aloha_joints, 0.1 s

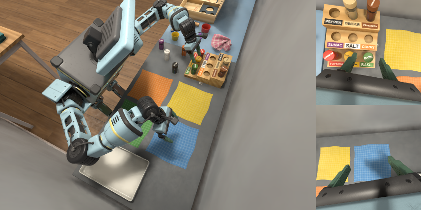R joints 136 32 -80 94 80 -86 47, 618 -122 223, 48 13 -87, 26 -97 0, 110. L joints -26 104 74 113 88 -77 34, 527 399 165, 46 -3 -89, -8 -100 0, 65. Torso joints 326. Base. Camera 692 -337 927, -25 37 -89, 87 49 -4
[-0.457, 1.820, 1.292, 1.981, 1.529, -1.351, 0.590, 0.59, 2.370, 0.557, -1.395, 1.640, 1.404, -1.499, 0.827, 1.00, 0.326, 0.000, 0.000, 0.000]

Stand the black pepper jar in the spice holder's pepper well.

[-0.423, 1.733, 1.289, 2.123, 1.560, -1.359, 0.538, 0.59, 2.370, 0.556, -1.395, 1.640, 1.404, -1.499, 0.827, 1.00, 0.326, 0.000, 0.000, 0.000]
